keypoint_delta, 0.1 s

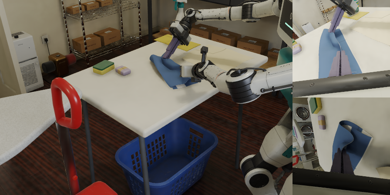R 79 643 1452, -53 62 -58, 57 77 30, 3. L 151 653 1301, -27 45 85, 96 14 23, 2. Camera 687, -2 51 86, 100 3 0

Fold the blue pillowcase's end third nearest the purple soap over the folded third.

R498500500494492497507509504 L500500499505500501496499499
